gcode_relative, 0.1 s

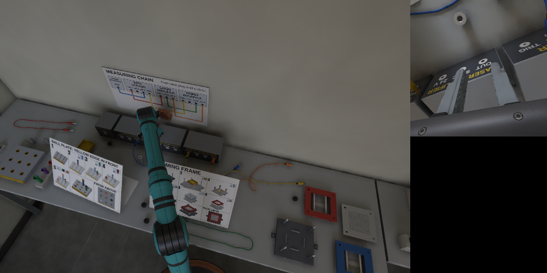R 815 188 151, 5 -1 -100, 46 89 1, 34. Base. Camera 63 -48 1268, 57 -3 -82, -3 -100 1

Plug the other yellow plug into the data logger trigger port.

G91 G1 X-7.8 Y-28.4 Z0.5 A0.0 B0.2 C-2.3 S33.6
